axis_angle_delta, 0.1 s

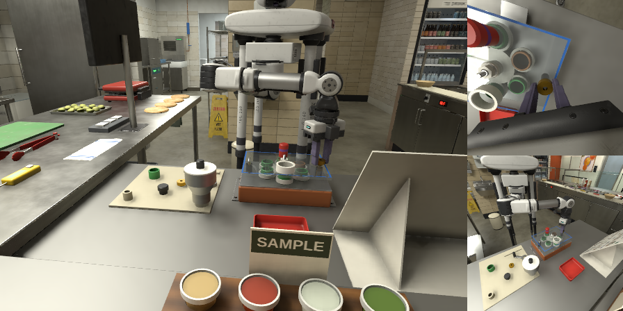R 615 282 105, 0 0 -100, -71 71 0, 29. Base. Camera 1449 338 418, -87 -35 -36, -38 93 1

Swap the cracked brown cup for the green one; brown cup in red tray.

position: 0.1 0.0 0.0; rotation: 0.00 0.00 1.00 30.5; gripper: 1.9
base: 0.0 0.0 0.0
